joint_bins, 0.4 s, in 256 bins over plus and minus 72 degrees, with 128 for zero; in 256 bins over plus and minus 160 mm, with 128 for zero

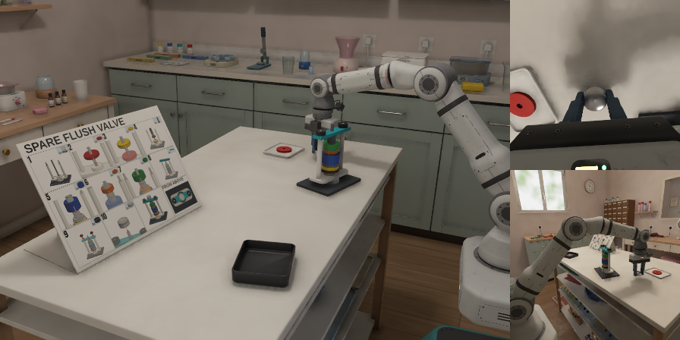R joints 19 35 70 0 74 -86, 654 -205 35, 0 0 -100, -92 40 0, 37. Torso joints 245. Base. Camera 260 1426 597, 34 -87 -35, -93 -36 0

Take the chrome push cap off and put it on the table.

128 128 130 128 126 128 63 128 128 128 128
